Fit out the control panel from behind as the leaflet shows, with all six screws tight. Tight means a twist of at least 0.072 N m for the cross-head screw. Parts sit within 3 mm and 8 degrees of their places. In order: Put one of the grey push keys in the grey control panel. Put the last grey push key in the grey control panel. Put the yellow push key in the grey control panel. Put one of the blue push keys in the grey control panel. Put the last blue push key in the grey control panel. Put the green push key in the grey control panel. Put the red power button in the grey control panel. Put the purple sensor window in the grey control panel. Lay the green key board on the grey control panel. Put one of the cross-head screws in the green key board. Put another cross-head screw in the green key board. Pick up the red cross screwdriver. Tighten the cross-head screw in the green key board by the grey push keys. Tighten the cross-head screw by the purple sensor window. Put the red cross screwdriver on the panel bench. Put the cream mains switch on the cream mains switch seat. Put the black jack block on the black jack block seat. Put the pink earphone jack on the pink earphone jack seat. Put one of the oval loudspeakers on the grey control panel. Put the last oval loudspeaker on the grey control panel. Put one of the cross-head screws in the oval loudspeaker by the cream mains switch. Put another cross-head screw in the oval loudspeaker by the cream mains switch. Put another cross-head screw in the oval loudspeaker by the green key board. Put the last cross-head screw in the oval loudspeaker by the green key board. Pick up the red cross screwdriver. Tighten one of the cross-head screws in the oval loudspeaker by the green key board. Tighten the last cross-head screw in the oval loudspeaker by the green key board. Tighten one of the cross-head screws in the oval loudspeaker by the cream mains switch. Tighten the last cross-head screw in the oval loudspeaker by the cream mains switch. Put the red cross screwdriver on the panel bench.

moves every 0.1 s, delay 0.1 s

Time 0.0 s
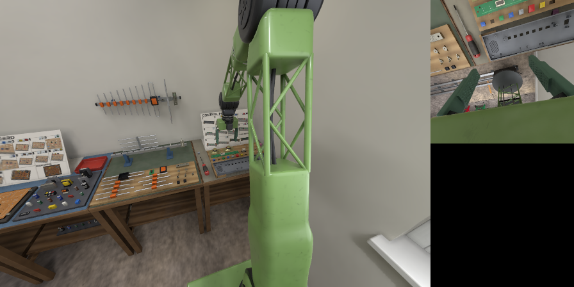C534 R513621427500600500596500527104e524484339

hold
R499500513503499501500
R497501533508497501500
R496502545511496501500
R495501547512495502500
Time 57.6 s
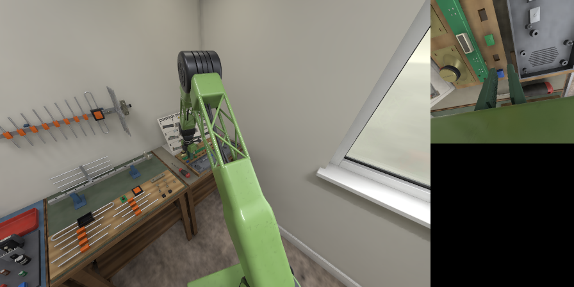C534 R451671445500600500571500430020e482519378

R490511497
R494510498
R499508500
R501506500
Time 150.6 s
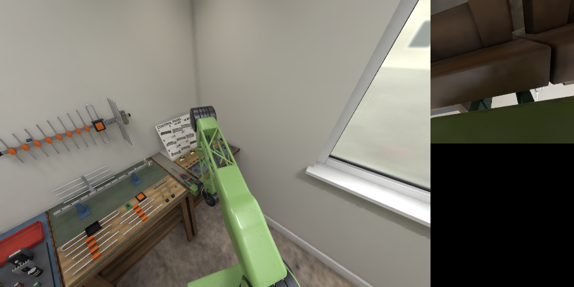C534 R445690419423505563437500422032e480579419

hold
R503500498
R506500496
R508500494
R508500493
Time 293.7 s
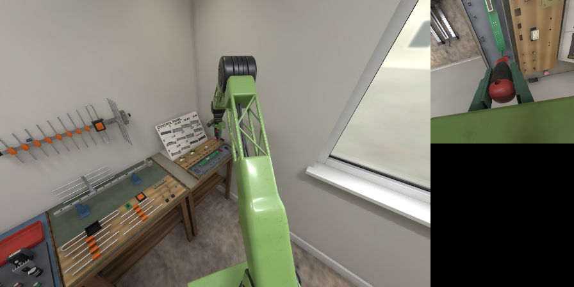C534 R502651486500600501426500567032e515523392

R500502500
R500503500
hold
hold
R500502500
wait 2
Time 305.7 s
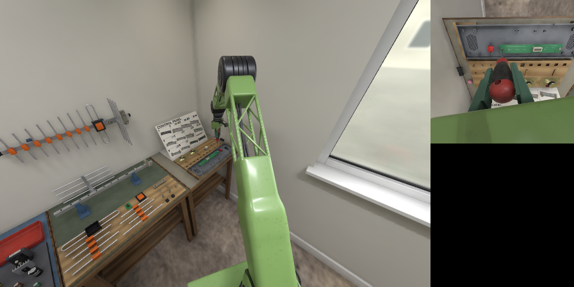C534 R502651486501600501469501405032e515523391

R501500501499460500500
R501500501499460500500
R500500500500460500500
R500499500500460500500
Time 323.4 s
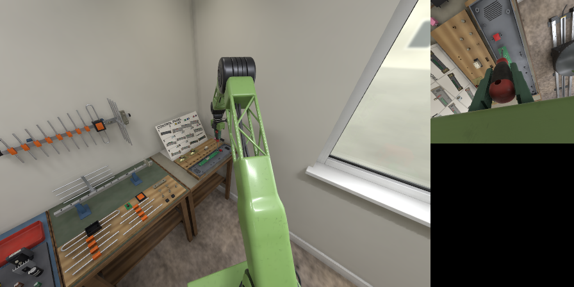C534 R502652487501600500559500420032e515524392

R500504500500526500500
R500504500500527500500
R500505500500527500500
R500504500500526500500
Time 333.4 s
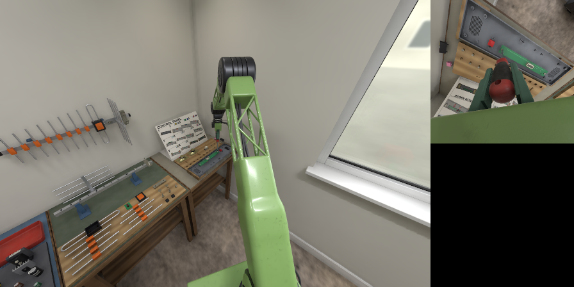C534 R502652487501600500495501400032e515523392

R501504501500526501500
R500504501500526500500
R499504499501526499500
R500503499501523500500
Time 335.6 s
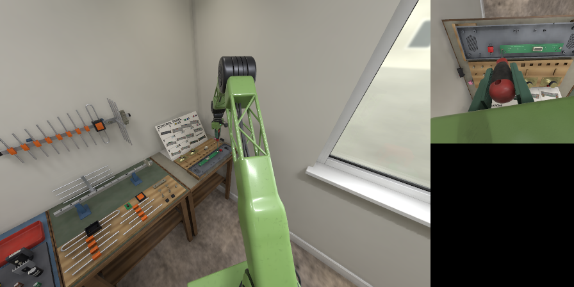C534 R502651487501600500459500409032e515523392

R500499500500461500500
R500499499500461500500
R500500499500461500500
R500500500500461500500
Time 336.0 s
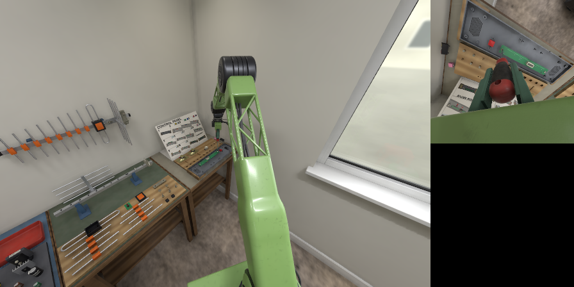C534 R502651487501600500509500400032e515523392

R500500500500461500500
R501500499500461500500
R499500499500460499500
R499500500500460499500
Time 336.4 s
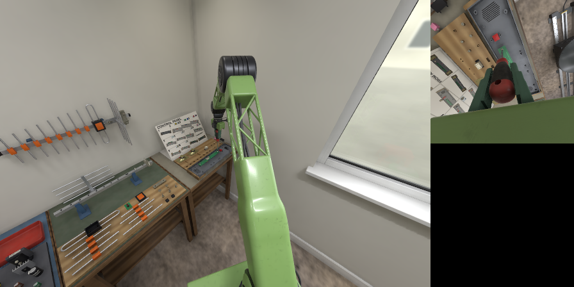C534 R502651486500600501570500429032e515523391

R500499502499461500500
R501499501499461500500
R501500499500461500500
R500500500500461500500
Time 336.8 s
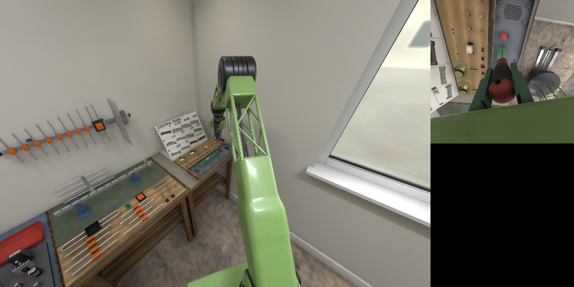C534 R502651487501600500598499482032e515523391

R500500500500461500500
R500500500500460500500
R501499499500460500500
R499500500500461499500
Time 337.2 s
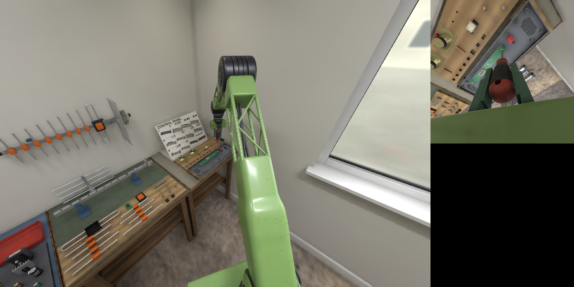C534 R502651487500600501591500542032e515522392

R498500500500461499500
R500500501499461500500
R501500501499466500500
R500500500500481500500
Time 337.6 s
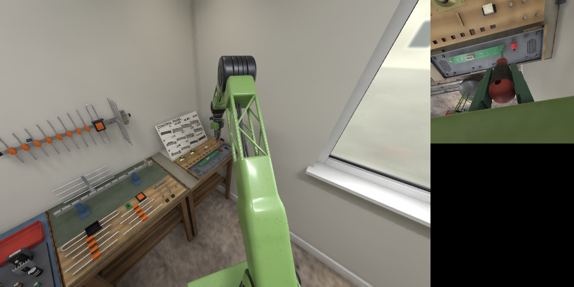C534 R502651487500600500551500586032e515523392

hold
R500500500500499500500
hold
hold
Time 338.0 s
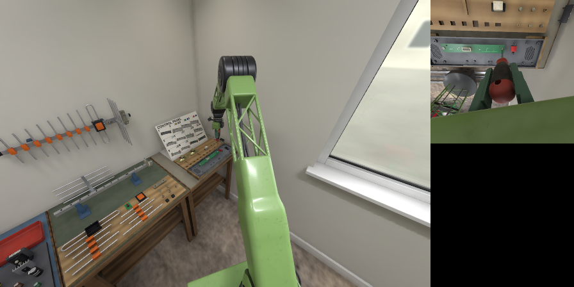C534 R502651487500600500542500591032e515523392

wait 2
R500501500
R500502500
R500503500
R500502500
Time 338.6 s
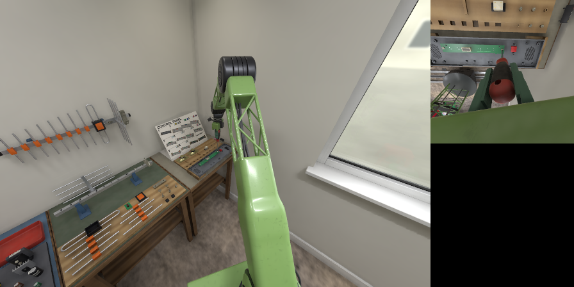C534 R502652487500600500542500591032e515523392

R500502500
R500502500
hold
hold
hold
R500503500
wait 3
R500504500
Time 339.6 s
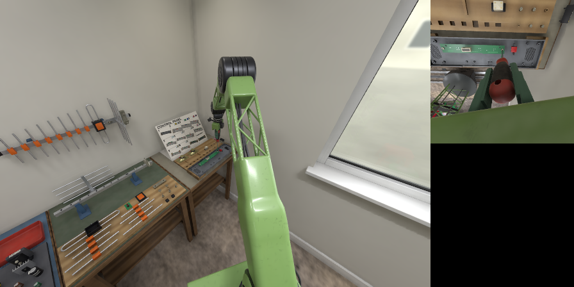C534 R502652487500600500542500591032e515523392

hold
R500504500500508500500
R500503500500519500500
R500503500500525500500
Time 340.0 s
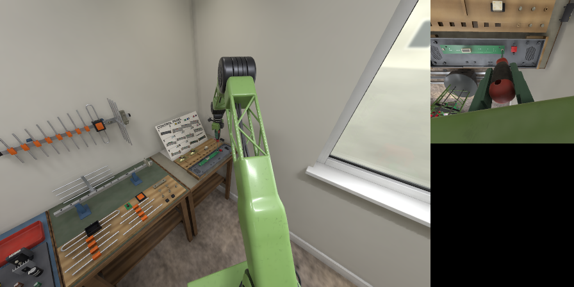C534 R502652487500600500546499589032e515523392

R500504500500526500500
R500504500500526500500
R500504500500526500500
R500504500500526500500
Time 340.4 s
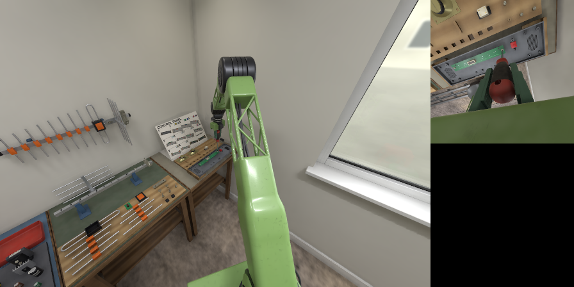C534 R502652487500600501579499561032e515523392

R500504500500526500500
R500504500500527500500
R500504500500527500500
R500504500500526500500
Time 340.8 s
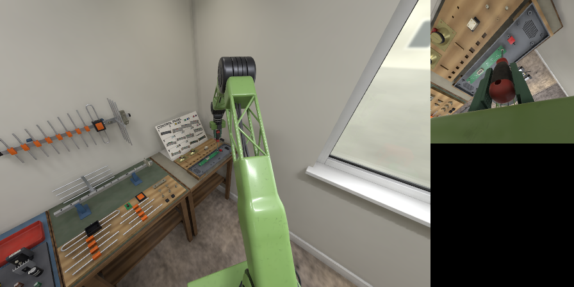C534 R502652487501600501597499525032e515523392

R500504500500526500500
R500504500500526500500
R500504500500526500500
R500504500500526500500
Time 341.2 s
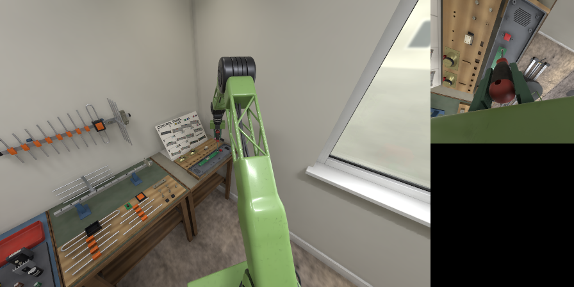C534 R502652487501600501599499485032e515523392

R500504500500527500500
R500504500500527500500
R500504500500526500500
R500504500500526500500
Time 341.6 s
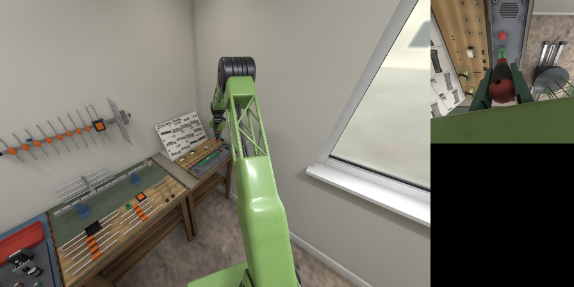C534 R502652487501600501585500447032e515523392

R500504500500526500500
R500505500500526500500
R500504500500526500500
R500504500500527500500
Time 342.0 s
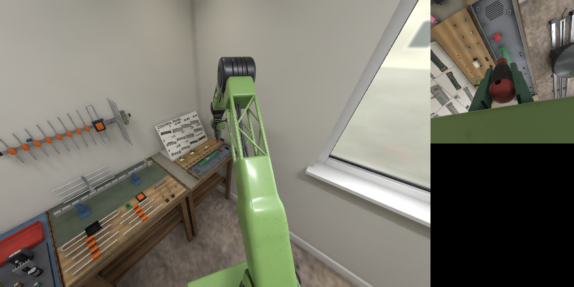C534 R502652487501600501558500419032e515523392

R500504500500527500500
R500504500500526500500
R500504500500526500500
R500504500500526500500
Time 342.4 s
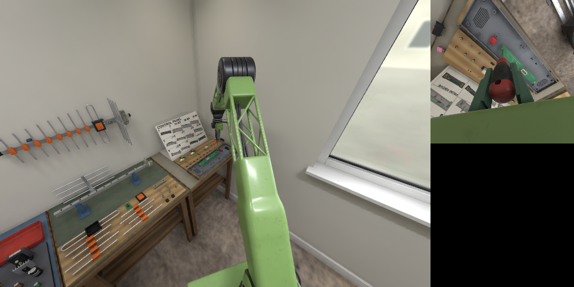C534 R502652487501600500522500402032e515524392

R500505500500526500500
R501504500500526501500
R501504500500527501500
R500504500500527500500
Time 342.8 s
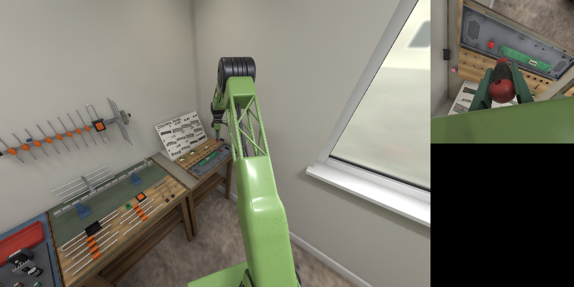C534 R502652487500600500482500402032e515524393

R499504500500526499500
R500501500500517500500
R499499500500504500500
R500499500500497500500
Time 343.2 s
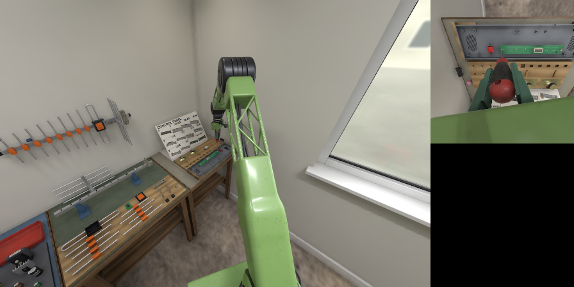C534 R502652487501600500454500411032e515523392

R500499500500496500500
R500498500500497500500
hold
R499497500
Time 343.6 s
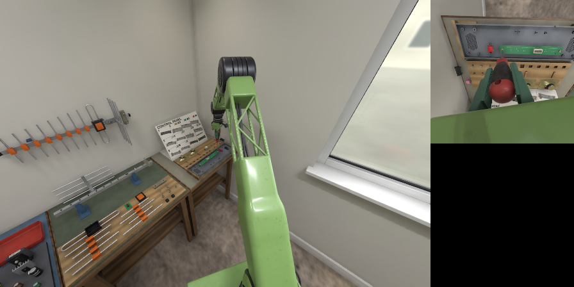C534 R502652487501600500458501409032e515523392

R500498500
R500498499
hold
hold
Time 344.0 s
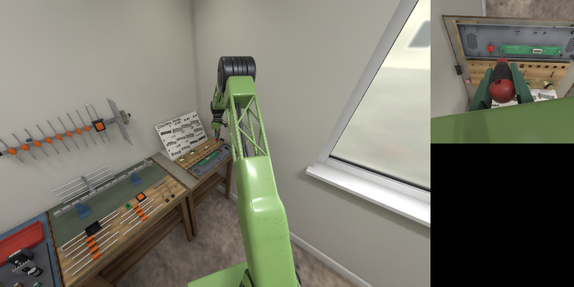C534 R502651486501600500458501409032e515523392

hold
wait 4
R500500500500495500500
R500500500500480500500
R500500500500466500500
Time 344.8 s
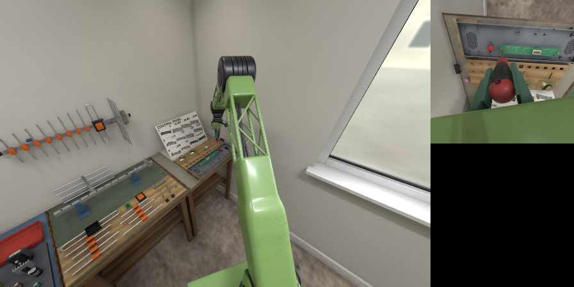C534 R502651486501600500465501406032e515523392

R500499499500461500500
R500499501499461500500
R500500501499461500500
R500501500500461500500
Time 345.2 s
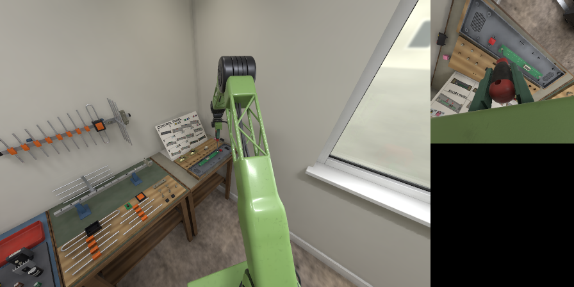C534 R502651486501600500531500405032e515523392

R500499499500461500500
R501499499500461500500
R500500501499460500500
R500499501499460500500
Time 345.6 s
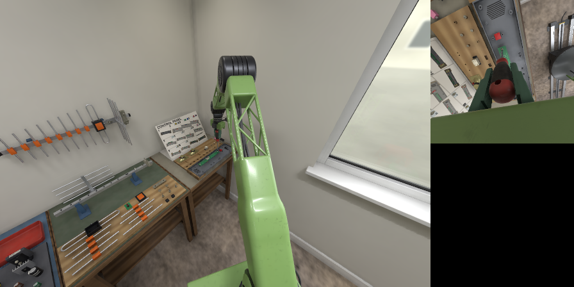C534 R502651487501600500580500440032e515523392

R500501500500461500500
R500500500500461500500
R500499500500461500500
R500500500500461500500
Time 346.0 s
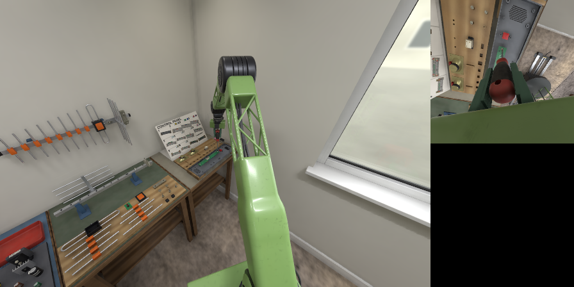C534 R502651487500600500599500489032e515523392

R501500500500461500500
R499500499500460499500
R499500499500460499500
R500499500500461500500
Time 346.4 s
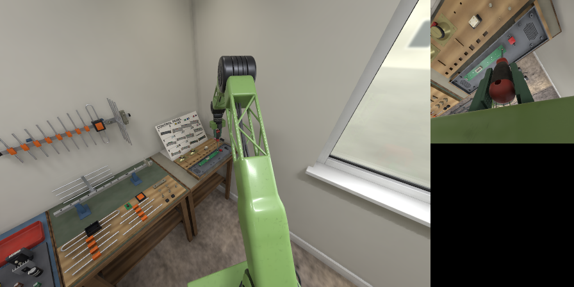C534 R501651486501600501584499555032e515523391

R501500502499461500500
R500500501499461500500
R500500499500466500500
R500499500500481500500
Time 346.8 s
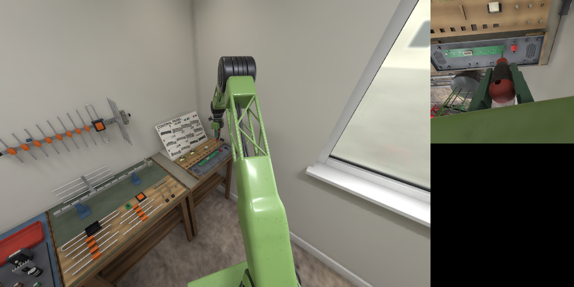C534 R502651487500600500540500592032e515523392

R500499500500494500500
hold
hold
hold
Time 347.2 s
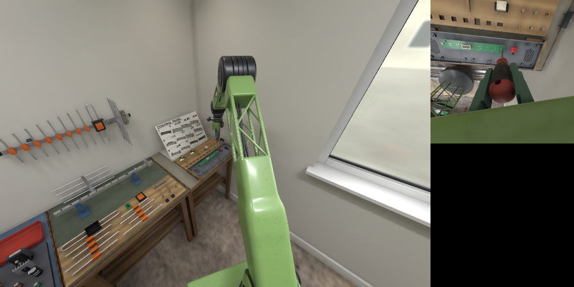C534 R502651487500600500535500594032e515523392

hold
R500501500
R500502500
R500502500
R500502500
